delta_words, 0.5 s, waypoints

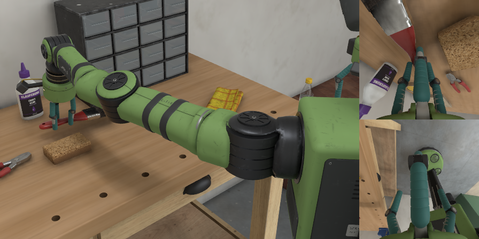R 430 512 957, 0 100 0, 100 0 -9, 102. L -332 634 1077, -14 98 16, 58 21 -79, 39. Camera 686, 0 51 86, 100 1 0

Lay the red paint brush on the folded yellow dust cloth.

R right 0 L right 183 up 34 away 29 ccw 16 close 13
